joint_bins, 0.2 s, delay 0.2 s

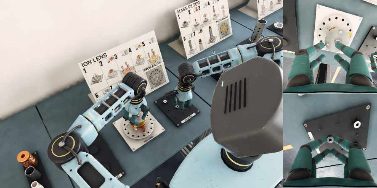R joints 99 56 -117 116 -94 70 -107, 418 -218 54, 0 1 -100, 97 -24 0, 12, tips 18 -13 131, 19 16 131, -19 9 129, -19 -7 128. L joints 85 21 -87 97 -96 92 -2, 444 19 128, 1 0 -100, 22 -98 0, 25, tips 19 21 131, 19 -21 131, -19 -20 131, -19 20 131. Torso joints 727. Base. Camera 11 264 892, 54 -34 -77, -57 -82 -4

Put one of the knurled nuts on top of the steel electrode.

132 98 142 109 145 139 104 0 128 127 128 128 130 129 128 130 129 128 127 129 128 165 132 152 133 130 115 58 128 128 128 128 128 128 128 128 128 128 128 128 130 128 128 128
